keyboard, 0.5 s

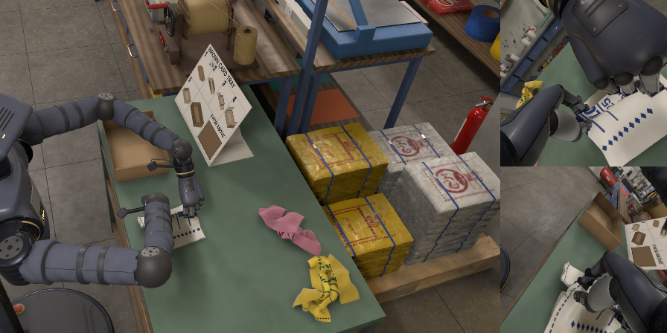R -178 1364 1047, 5 100 1, -32 1 95, 1, tips 15 31 124, 24 46 124, 6 47 125, -10 41 58, -21 41 53. L -60 1364 1087, 8 100 3, -32 0 95, 0, tips 16 -40 123, 24 -55 125, 7 -54 124, -10 -43 56, -22 -42 51. Base. Camera 2270, 8 72 69, 99 -11 0

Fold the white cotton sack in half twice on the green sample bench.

R> f33 x1 thumb -1 1 0 middle 0 -1 0 ring -1 1 -1 little 0 1 -1 L> f32
